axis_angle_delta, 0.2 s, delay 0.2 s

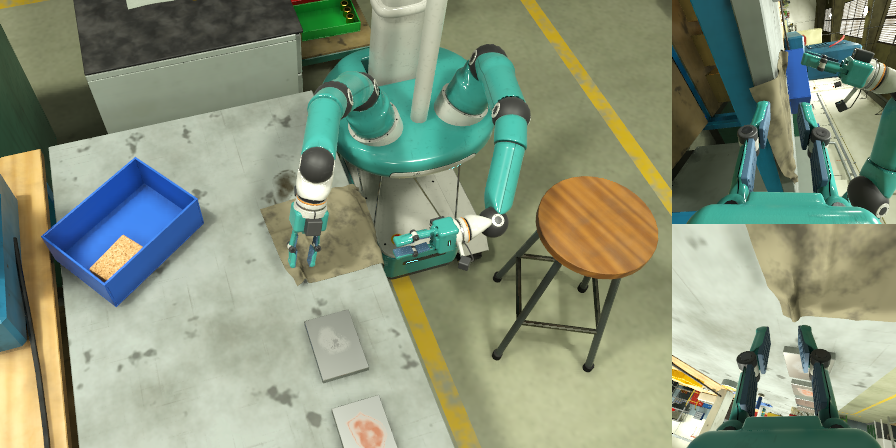R 599 -510 929, 33 -26 -91, 9 97 -24, 30. L 599 -275 868, 0 -100 0, -18 0 98, 30. Camera 1357 -680 2222, -53 17 -83, 30 96 1

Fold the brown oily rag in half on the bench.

right position: -0.2 -0.7 1.8; rotation: -0.16 0.16 -0.97 0.1
left position: -0.1 1.6 0.1; rotation: 0.40 -0.39 -0.83 0.2
